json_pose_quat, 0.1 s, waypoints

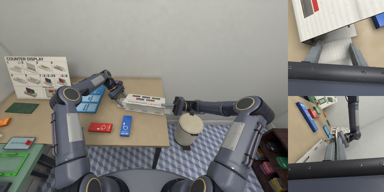R 499 -102 898, -9 99 9, 36 -5 93, 2. L 590 157 818, -25 -52 -82, -90 44 0, 59. Base. Head 2 47. Camera 50 1 1467, 68 2 -73, 3 -100 0
{"right": {"position": [0.499, -0.102, 0.898], "rotation": [0.167, -0.089, -0.668, -0.720], "gripper": 0.002}, "left": {"position": [0.590, 0.157, 0.818], "rotation": [0.257, 0.506, -0.808, 0.160], "gripper": 0.059}, "base": [0.000, 0.000, 0.000], "head": [0.030, 0.822]}

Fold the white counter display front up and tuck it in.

{"right": {"position": [0.496, -0.101, 0.881], "rotation": [0.116, -0.045, -0.687, -0.716], "gripper": 0.000}, "left": {"position": [0.588, 0.156, 0.801], "rotation": [0.258, 0.505, -0.810, 0.151]}, "base": [0.000, -0.001, 0.000], "head": [0.041, 0.821]}
